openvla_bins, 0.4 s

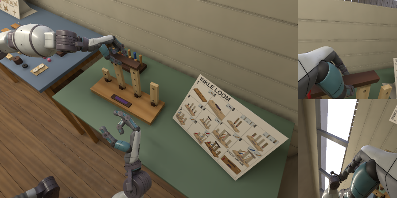R -141 87 632, -78 -62 4, 62 -76 19, 33, tips 21 21 153, 22 95 155, 9 54 92. L -137 -205 843, 63 59 51, -54 80 -26, 15, tips 23 -33 154, 24 -80 155, 9 -56 78. Base. Camera 1637, -3 -59 -81

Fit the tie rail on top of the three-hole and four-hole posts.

128 128 128 128 128 128 72 128 128 128 128 128 128 128 128 128 129 127 130 128 128 128 0 128 128 128 128 128 128 128 128 128 128 128 128
